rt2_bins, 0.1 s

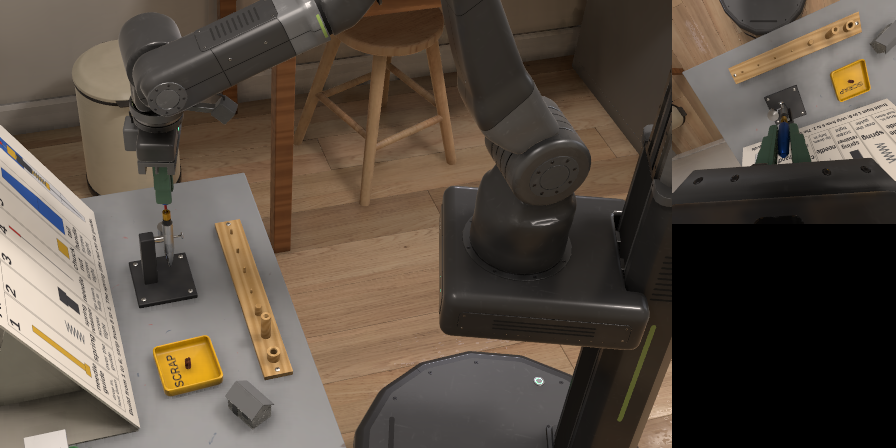R 568 121 977, 0 0 -100, -8 100 0, 15. Camera 308 1238 1991, 2 -73 -69, -100 -7 5

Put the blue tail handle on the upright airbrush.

0 128 129 125 128 128 128 255
